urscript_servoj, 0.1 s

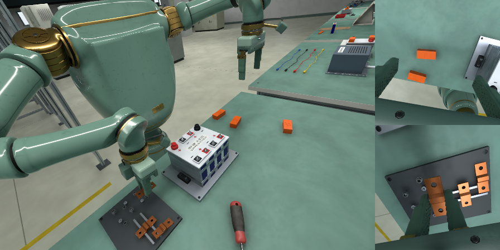R joints 60 53 -84 123 94 -109 19, 339 -241 95, -1 -12 -99, 100 -5 0, 21. L joints 114 56 -109 116 -112 100 -153, 412 259 284, 0 0 -100, 0 -100 0, 110. Torso joints 405. Base. Camera 680 -335 504, -61 55 -57, 73 66 -15
servoj([1.0511, 0.9314, -1.4716, 2.1519, 1.6454, -1.9063, 0.3323]) # right
rq_move(205) # right
servoj([1.9930, 0.9795, -1.9081, 2.0289, -1.9526, 1.7417, -2.6702]) # left
rq_move(0) # left
set_torso([0.405])
set_base([0.000, 0.000, 0.0000])

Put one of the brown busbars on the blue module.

servoj([1.1147, 0.9416, -1.4404, 2.2200, 1.7520, -1.9193, 0.3458]) # right
rq_move(227) # right
